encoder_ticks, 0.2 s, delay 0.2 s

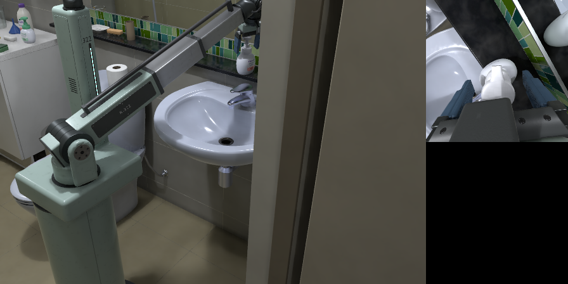R joints -77 111 201 201 15 -106 -75, 192 847 1116, -23 13 -97, 40 92 3, 94. Camera 1131 -682 1713, -51 69 -52, 81 59 0
1174,3313,201,201,2221,839,1196,94

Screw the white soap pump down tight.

1139,3311,210,210,2084,788,935,94
